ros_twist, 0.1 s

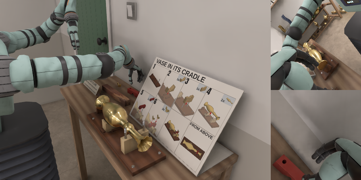R 678 23 88, -1 0 -100, 100 9 -1, 37, tips 13 15 105, 18 64 105, 3 64 105. L 400 130 302, 0 0 -100, 13 99 0, 55, tips 13 -5 105, 18 -72 105, 3 -73 105. Base. Camera 124 -822 522, 49 75 -44, 84 -55 0

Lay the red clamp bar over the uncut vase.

right_twist: {linear: {x: 0.002, y: 0.006, z: -0.003}, angular: {x: 0.00, y: 0.00, z: 0.00}}
right_gripper: {position: 0.037}
right_thumb: {thumb_x: 0.000, thumb_y: 0.000, thumb_z: 0.000}
right_index: {index_x: 0.000, index_y: 0.000, index_z: 0.000}
right_middle: {middle_x: 0.000, middle_y: 0.000, middle_z: 0.000}
left_twist: {linear: {x: 0.000, y: 0.000, z: 0.000}, angular: {x: 0.00, y: 0.00, z: 0.00}}
left_gripper: {position: 0.055}
left_thumb: {thumb_x: 0.000, thumb_y: 0.000, thumb_z: 0.000}
left_index: {index_x: 0.000, index_y: 0.000, index_z: 0.000}
left_middle: {middle_x: 0.000, middle_y: 0.000, middle_z: 0.000}
cmd_vel: {linear: {x: 0.000, y: 0.000}, angular: {z: 0.00}}
